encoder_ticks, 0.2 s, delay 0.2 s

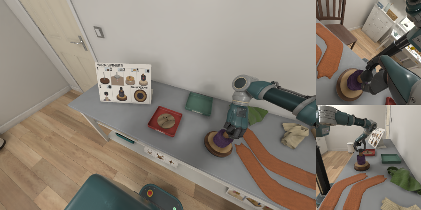R joints 96 33 -108 78 116 -109 -145, 500 -182 174, 1 -4 -100, -98 -18 0, 44, tips 15 17 125, 24 76 125, 6 76 125, -10 41 66, -21 39 60. Torso joints 696. Base. Camera 125 31 635, 60 29 -75, 43 -90 0
3141,2429,817,2937,3373,808,393,44,15,17,125,24,76,125,6,76,125,-10,41,66,-21,39,60,696,0,0,2048

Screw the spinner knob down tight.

3139,2432,819,2937,3372,809,394,43,15,19,125,24,74,125,6,74,125,-10,41,66,-21,39,59,696,0,0,2048
